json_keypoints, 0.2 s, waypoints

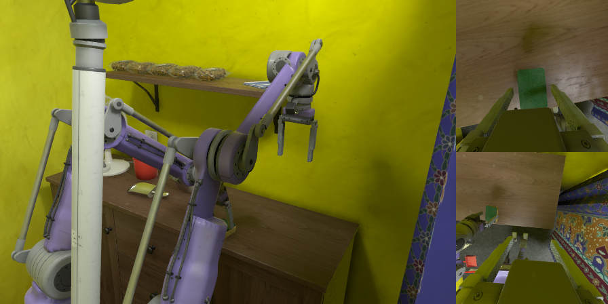R 483 -177 1163, 0 0 -100, 0 -100 0, 80. L 486 79 852, 26 -3 -97, -13 -99 0, 80. Camera -427 -512 1508, 80 50 -34, 53 -85 2
{"right": {"points": [482.9, -176.6, 1283.0, 483.0, -126.6, 1163.0, 483.0, -226.6, 1163.0]}, "left": {"points": [455.2, 82.7, 968.1, 479.4, 29.1, 852.2, 492.7, 128.2, 852.3]}}

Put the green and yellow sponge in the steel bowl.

{"right": {"points": [483.1, -176.6, 1282.9, 483.2, -126.6, 1162.9, 483.2, -226.6, 1163.0]}, "left": {"points": [456.5, 83.2, 931.0, 480.6, 29.6, 815.1, 493.9, 128.7, 815.1]}}
